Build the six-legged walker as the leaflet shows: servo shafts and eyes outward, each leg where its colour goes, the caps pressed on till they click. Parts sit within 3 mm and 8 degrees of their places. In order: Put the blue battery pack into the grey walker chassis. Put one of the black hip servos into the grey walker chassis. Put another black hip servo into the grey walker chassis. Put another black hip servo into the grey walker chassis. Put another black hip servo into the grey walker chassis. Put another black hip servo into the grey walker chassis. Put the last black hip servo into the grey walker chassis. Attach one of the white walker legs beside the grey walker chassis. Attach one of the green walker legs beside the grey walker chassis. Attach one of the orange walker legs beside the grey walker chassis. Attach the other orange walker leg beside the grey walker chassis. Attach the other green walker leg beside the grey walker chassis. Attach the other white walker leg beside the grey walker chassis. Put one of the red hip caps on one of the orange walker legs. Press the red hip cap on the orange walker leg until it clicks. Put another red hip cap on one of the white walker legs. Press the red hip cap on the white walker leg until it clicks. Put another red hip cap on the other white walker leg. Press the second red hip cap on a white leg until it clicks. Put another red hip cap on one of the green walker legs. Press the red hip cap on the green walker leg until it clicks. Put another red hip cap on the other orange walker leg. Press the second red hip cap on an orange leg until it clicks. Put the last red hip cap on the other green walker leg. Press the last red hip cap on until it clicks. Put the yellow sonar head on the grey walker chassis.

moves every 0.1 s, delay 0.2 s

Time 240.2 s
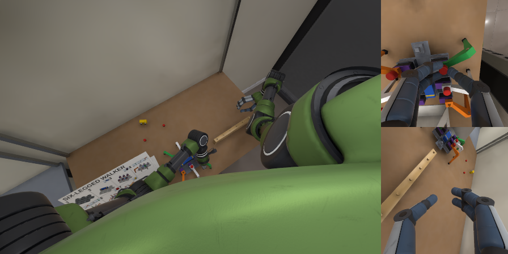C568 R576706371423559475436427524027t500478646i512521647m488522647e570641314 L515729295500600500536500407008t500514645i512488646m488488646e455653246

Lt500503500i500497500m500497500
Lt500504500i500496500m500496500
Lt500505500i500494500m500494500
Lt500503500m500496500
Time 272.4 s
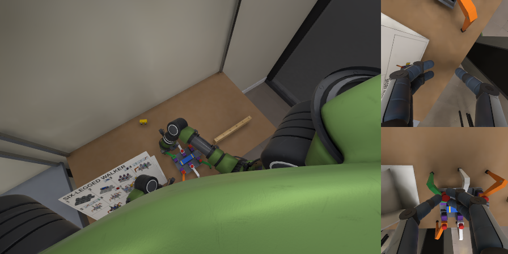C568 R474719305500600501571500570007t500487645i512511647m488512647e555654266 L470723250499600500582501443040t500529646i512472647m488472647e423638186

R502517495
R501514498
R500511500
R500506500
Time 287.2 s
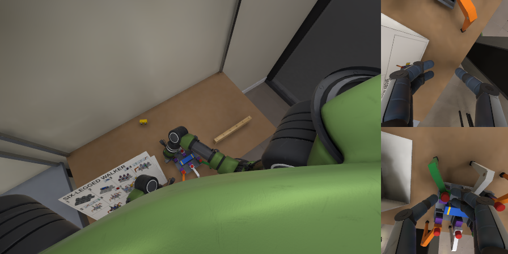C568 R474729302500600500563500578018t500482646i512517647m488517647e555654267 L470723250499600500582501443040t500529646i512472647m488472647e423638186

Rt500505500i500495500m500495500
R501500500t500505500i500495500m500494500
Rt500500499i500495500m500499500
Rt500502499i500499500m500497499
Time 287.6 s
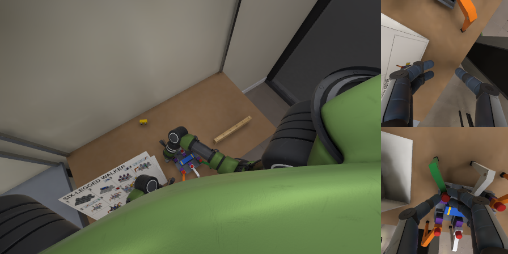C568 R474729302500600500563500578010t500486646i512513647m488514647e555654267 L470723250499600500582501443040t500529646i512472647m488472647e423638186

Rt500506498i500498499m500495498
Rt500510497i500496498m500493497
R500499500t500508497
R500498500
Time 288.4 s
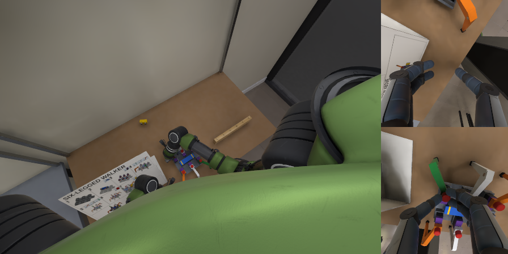C568 R474728302500600500563500578008t500487645i512511647m488513647e555654267 L470723250499600500582501443040t500529646i512472647m488472647e423638186

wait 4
R501501500
R501502500t500505498i500497498m500495498
Rt500502500i500499500m500498500
Rt500499500i500501500m500501500
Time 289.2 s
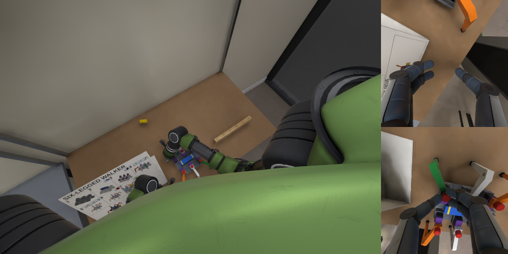C568 R474729302500600500563500578008t500487645i512511646m488513647e555654267 L470723250499600500582501443040t500529646i512472647m488472647e423638186

Rt500498500i500502500m500502500
Rt500497500i500503500m500503500
Rt500496500i500504500m500504500
Rt500495500i500506500m500505500
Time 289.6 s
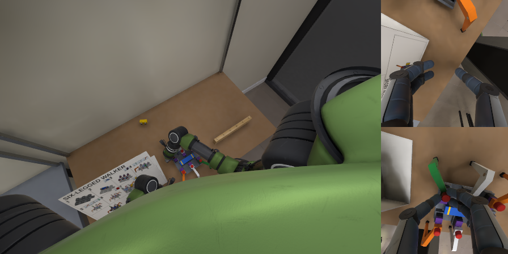C568 R474729302500600500563500578013t500485646i512513647m488515647e555654267 L470723250499600500582501443040t500529646i512472647m488472647e423638186

Rm500503499
hold
hold
hold
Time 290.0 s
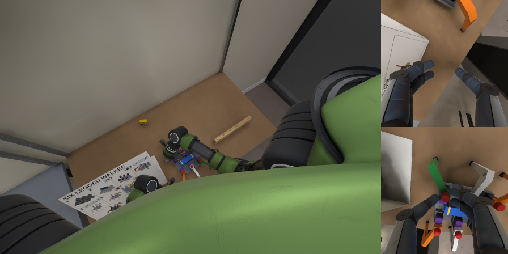C568 R474729302500600500563500578022t500480646i512519647m488519647e555654267 L470723250499600500582501443040t500529646i512472647m488472647e423638186

hold
R500497500
R500493500t500496500i500504500m500504500
R501486500t500490500i500510500m500510500
R501480500500499500500
R503474502503491501500
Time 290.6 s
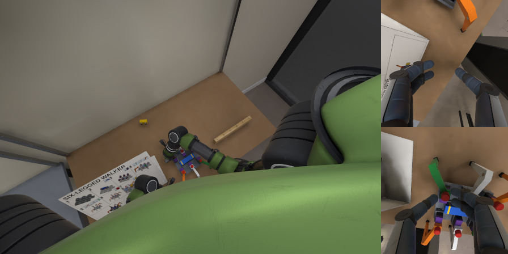C568 R474727302500600500563500578030t500476646i512523647m488523647e555654267 L470723250499600500582501443040t500529646i512472647m488472647e423638186

R506472507507481501500
R514475519512470501500
R522480532516462500500
R530487545519456499500
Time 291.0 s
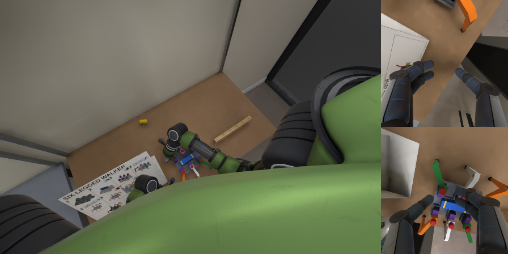C568 R476718305497600507547495588042t500470646i512529647m488529647e556654266 L470723250499600500582501443040t500529646i512472647m488472647e423638186

R535492554521452498500
R538496559521450497500
R539498561519450496500
R540500561516451494500
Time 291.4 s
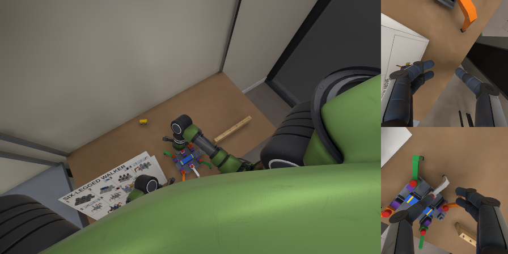C568 R488714325486595529488469594042t500470646i512529647m488529647e555654265 L470723250499600500582501443040t500529646i512472647m488472647e423638186

R540502562513451492500
R540504562508450489500
R539505563502450485500
R538505563496450481500
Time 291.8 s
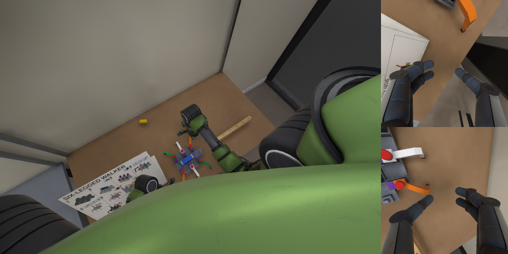C568 R499714344475592531442460571042t500470646i512529647m488529647e551655268 L470723250499600500582501443040t500529646i512472647m488472647e423638186

R537504563492451478500
R534502558490455478500
R530501550490461479500
R524500539492468483500
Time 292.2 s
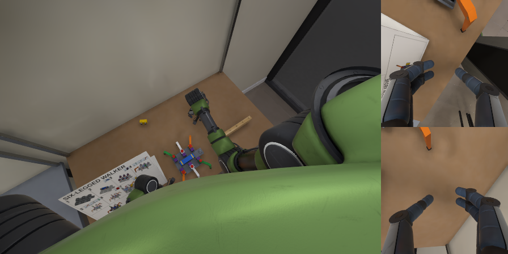C568 R513716367486599509404485521042t500470646i512529647m488529647e542653286 L470723250499600500582501443040t500529646i512472647m488472647e423638185

R518500529494476487500
R511500517497485492500
hold
R502499502
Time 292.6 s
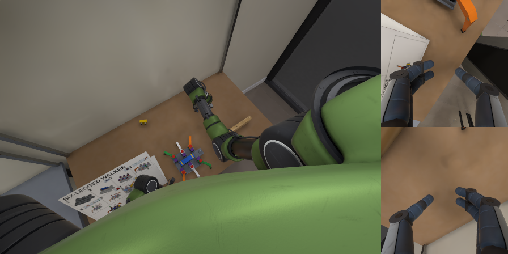C568 R519717376499600500400499495042t500470646i512529647m488529647e537650297 L470723250499600500582501443040t500529646i512472647m488472647e423638185

hold
hold
B500500503
B498500510
B497501521
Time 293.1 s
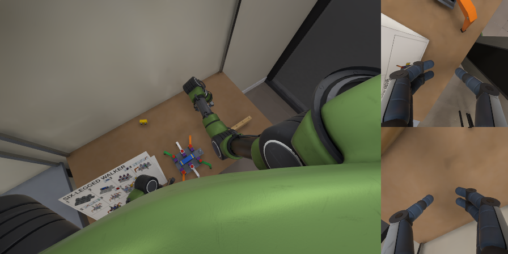C568 R519716377500600500400500494042t500470646i512529647m488529647e537650298 L470723250499600500582501443040t500529646i512472647m488472647e423638185

B495501533
B493501545
B491501554
B490501562
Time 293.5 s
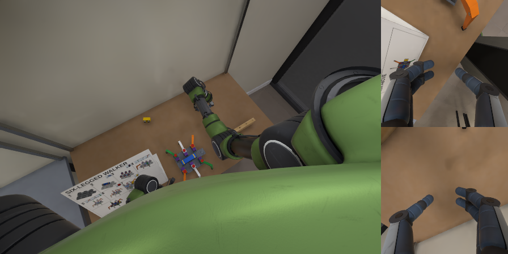C568 R519717376500600500400500494042t500470646i512529647m488529647e537650297 L470723249499600500582501443040t500529646i512472647m488472647e423638185

B489501569
B489501575
B488501579
B488501581
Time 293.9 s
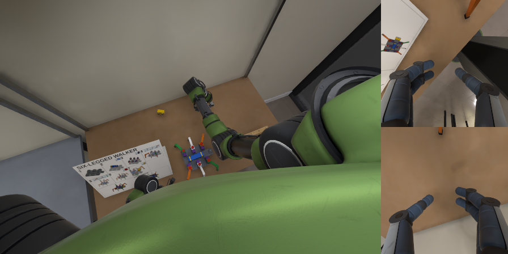C568 R519716377500600500400500494042t500470646i512529647m488529647e537650298 L470723250499600500582501443040t500529646i512472647m488472647e423638185

B487502581
B488502579
B488501575
B489501570
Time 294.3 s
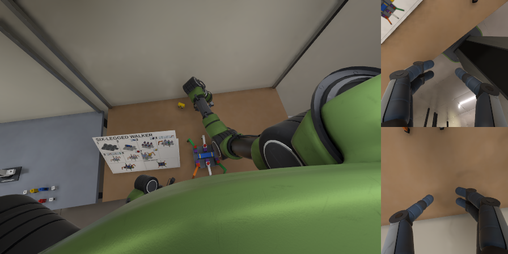C568 R519717377500600500400500494042t500470646i512529647m488529647e535650298 L470723250499600500582501443040t500529646i512472647m488472647e425638182

B490501563
B492501555
B493501545
B495501535
